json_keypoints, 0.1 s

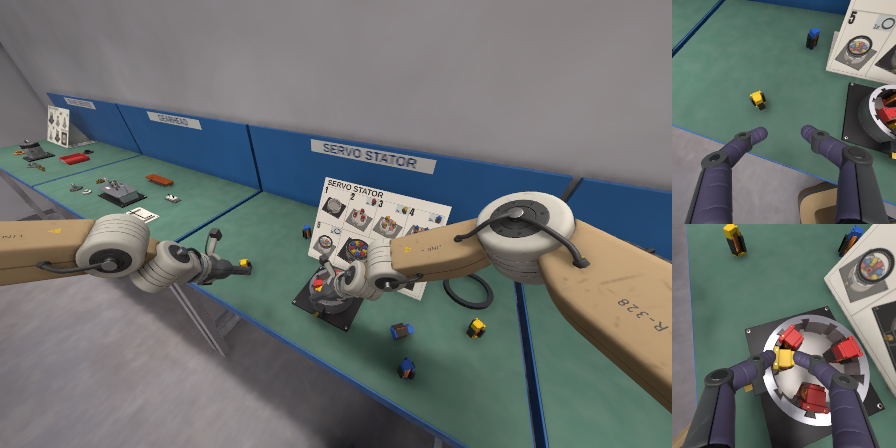R 514 32 69, 49 41 -77, 64 -77 0, 17, tips 0 -17 144, 0 17 145. L 526 259 150, 65 -11 -75, -17 -99 0, 38, tips 0 28 146, 0 -27 146. Base. Head -1 37. Camera 107 0 614, 80 -2 -60, -2 -100 0
{"right": {"points": [455.0, -17.3, 161.0, 502.0, 45.8, 68.5, 525.7, 17.6, 68.7], "thumb": [0.0, -16.7, 144.3], "index": [0.0, 16.7, 145.2]}, "left": {"points": [448.2, 272.9, 240.8, 520.8, 230.6, 150.3, 530.8, 288.0, 150.2], "thumb": [0.0, 27.9, 145.9], "index": [0.0, -27.0, 146.4]}, "base": [0.0, 0.0, 0.000], "head": [-0.023, 0.640]}

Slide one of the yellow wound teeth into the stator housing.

{"right": {"points": [455.2, -17.4, 159.6, 502.6, 45.0, 67.0, 525.0, 18.3, 67.1], "thumb": [0.0, -18.3, 144.4], "index": [0.0, 17.3, 145.3]}, "left": {"points": [448.2, 272.9, 240.8, 520.7, 230.4, 150.3, 530.8, 288.1, 150.2], "index": [0.0, -27.9, 146.0]}, "base": [0.0, 0.1, 0.000]}
